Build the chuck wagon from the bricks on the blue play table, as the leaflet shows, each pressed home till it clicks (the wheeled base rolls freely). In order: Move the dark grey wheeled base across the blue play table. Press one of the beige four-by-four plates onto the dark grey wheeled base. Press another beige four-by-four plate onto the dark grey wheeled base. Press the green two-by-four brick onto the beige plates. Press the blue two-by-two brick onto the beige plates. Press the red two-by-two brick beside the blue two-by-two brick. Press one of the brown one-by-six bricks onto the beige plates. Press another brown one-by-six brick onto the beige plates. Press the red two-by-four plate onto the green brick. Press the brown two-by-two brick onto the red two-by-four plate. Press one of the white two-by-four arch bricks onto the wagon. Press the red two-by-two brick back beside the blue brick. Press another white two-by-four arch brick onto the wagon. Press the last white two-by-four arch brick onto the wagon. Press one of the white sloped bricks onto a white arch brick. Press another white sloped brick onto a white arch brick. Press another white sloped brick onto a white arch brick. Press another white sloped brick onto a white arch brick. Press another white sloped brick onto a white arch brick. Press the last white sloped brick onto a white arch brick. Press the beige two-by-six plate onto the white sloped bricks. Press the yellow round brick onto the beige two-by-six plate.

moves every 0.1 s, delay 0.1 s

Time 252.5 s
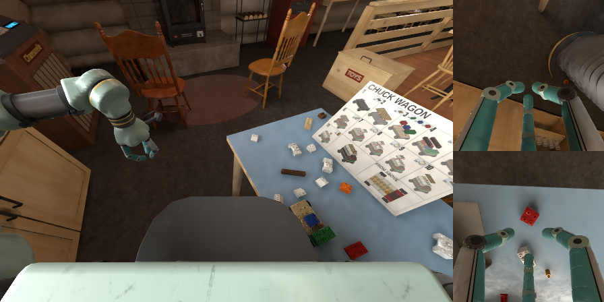C552 R693622274499600499490499401054t500465647i530517647m470518646e643557222 L430605331500600500597500477016t500516646i514492646m487492647e372542292 E500552

R517502511
hold
R503498501
hold
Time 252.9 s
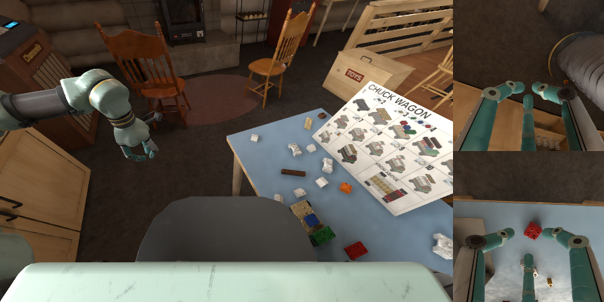C552 R701625275500600500491500400054t500465647i530517647m470518646e648556231 L432606326500600500597500478016t500516646i514492646m487492647e375544285 E500552

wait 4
R498498499
R497497499
hold
hold
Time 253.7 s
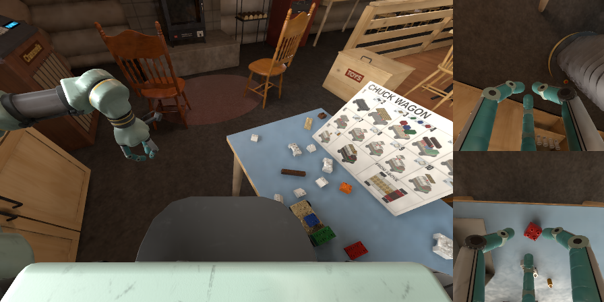C552 R699623278500600500490500401054t500465647i530517647m470518646e645554234 L430605331500600500597500477016t500516646i514492646m487492647e372542291 E500552

hold
hold
R499504499
R499510500
R500515499
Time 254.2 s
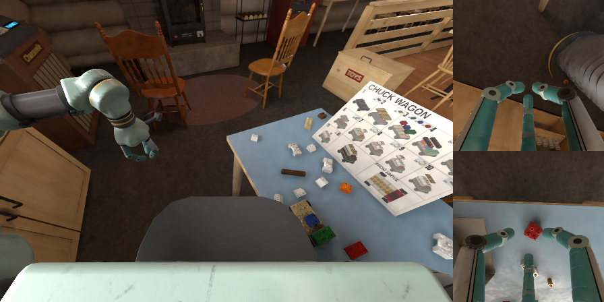C552 R698623278500600500490500401054t500465647i530517647m470518646e645554234 L430605331500600500597500477016t500516646i514492646m487492647e372542291 E500552

R500516499500501500500
R500516499
R500516499
R500516499
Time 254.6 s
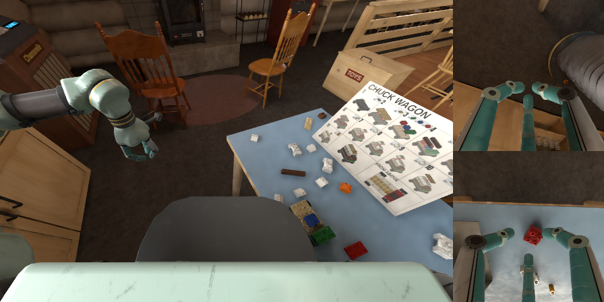C552 R699629278500600500489500401054t500465647i530517647m470518646e645554236 L430605331500600500597500477016t500516646i514492646m487492647e372542291 E500552

R500515499500501500500
R499510499
hold
R499501499
